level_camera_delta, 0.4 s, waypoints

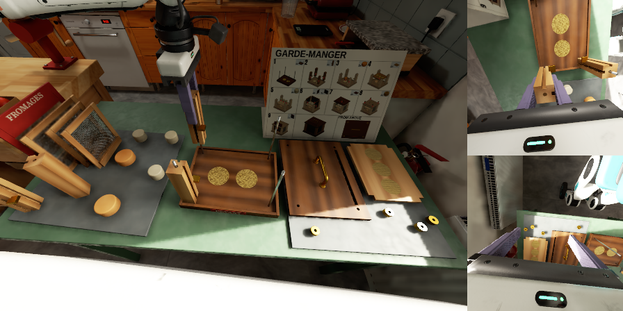R 421 203 74, 0 100 0, -99 0 10, 128. L -107 305 374, 0 100 0, -10 0 -99, 36. Base. Head 6 53. Camera 497, 0 80 61, 100 0 0

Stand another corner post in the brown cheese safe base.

R500500500 L500529500500500500490 B500500500 E500500
